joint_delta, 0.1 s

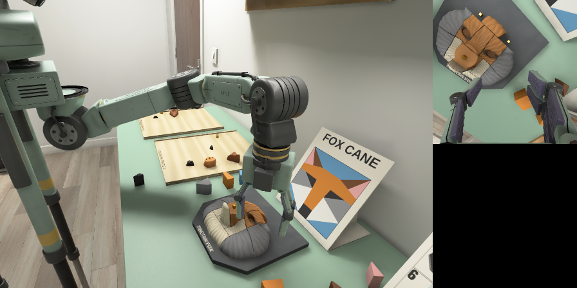R joints 24 108 86 73 -106 -99 47, 502 -527 961, 1 0 -100, 56 -83 0, 76. Torso joints 612. Base. Camera 216 -781 1311, 50 74 -45, 83 -55 2

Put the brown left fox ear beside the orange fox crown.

R452527480523474482486470 B500500500
